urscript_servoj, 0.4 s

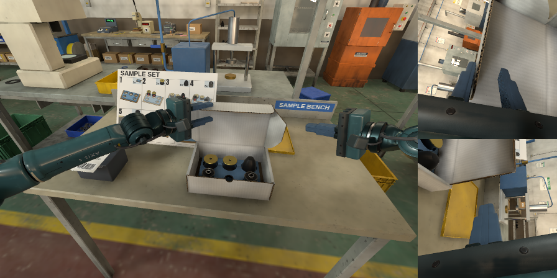R joints 67 64 -69 99 -67 22 -125, 595 -216 210, 68 67 -30, 21 21 96, 0. L joints 65 46 -70 99 -125 10 -66, 614 74 230, 69 -72 -10, -14 0 -99, 34. Torso joints 367. Base. Head 7 36. Camera 115 11 491, 81 10 -58, 12 -99 0
servoj([1.1613, 1.1249, -1.2034, 1.7265, -1.1721, 0.3854, -2.1756]) # right
rq_move(255) # right
servoj([1.1359, 0.7972, -1.2153, 1.7232, -2.1792, 0.1827, -1.1469]) # left
rq_move(176) # left
set_torso([0.367])
set_base([0.000, 0.000, 0.0000])
set_head([0.1219, 0.6210])

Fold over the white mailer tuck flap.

servoj([1.1620, 1.1223, -1.2036, 1.7232, -1.1719, 0.3872, -2.1758]) # right
rq_move(254) # right
servoj([1.1365, 0.7924, -1.2431, 1.7012, -2.1635, 0.1622, -1.1585]) # left
rq_move(180) # left
set_base([0.000, 0.000, 0.0001])
